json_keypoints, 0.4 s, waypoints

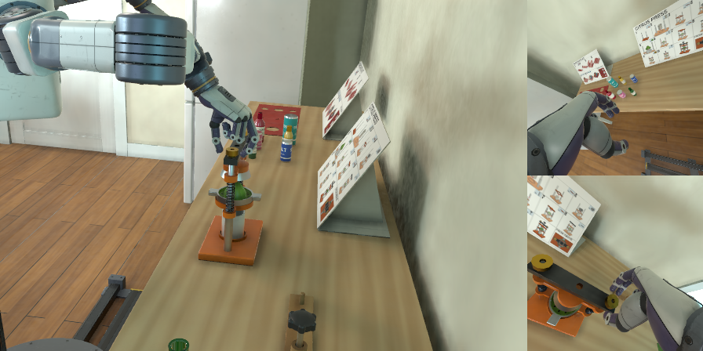R 446 -294 272, 0 0 -100, 82 -58 0, 38, tips 15 20 124, 24 73 125, 6 74 125, -10 41 64, -22 39 56. L 471 328 383, 0 0 -100, -100 0 0, 52, tips 15 -13 124, 24 -80 125, 7 -80 125, -10 -40 66, -21 -39 60. Base. Camera 35 -1243 636, 43 82 -38, 90 -44 7
{"right": {"points": [445.8, -294.3, 392.0, 422.4, -277.4, 271.9, 470.1, -311.2, 272.1], "thumb": [14.9, 19.9, 124.2], "index": [24.2, 73.0, 124.9], "middle": [6.2, 73.7, 125.3], "ring": [-9.8, 40.7, 63.5], "little": [-21.6, 39.0, 56.5]}, "left": {"points": [470.1, 327.9, 502.7, 434.5, 328.3, 382.5, 506.8, 328.2, 382.8], "thumb": [14.7, -12.8, 124.4], "index": [23.8, -80.0, 125.4], "middle": [6.6, -80.1, 125.3], "ring": [-9.7, -40.2, 65.7], "little": [-21.0, -38.6, 59.9]}, "base": [0.0, 0.0, 0.000]}

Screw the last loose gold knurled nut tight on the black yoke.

{"right": {"points": [446.9, -293.3, 392.3, 418.9, -300.3, 272.2, 475.9, -287.0, 272.4], "thumb": [15.0, 20.1, 123.9], "index": [24.1, 72.7, 124.9], "middle": [6.2, 74.1, 124.9], "ring": [-9.8, 40.5, 65.8], "little": [-21.4, 39.0, 58.7]}, "left": {"points": [470.1, 327.6, 502.7, 434.4, 328.2, 382.6, 506.9, 328.1, 382.9], "thumb": [14.7, -12.9, 124.4], "index": [24.3, -79.9, 125.4], "middle": [6.5, -80.2, 125.2], "ring": [-9.8, -40.1, 65.5], "little": [-20.7, -38.6, 60.0]}, "base": [0.0, 0.1, 0.000]}
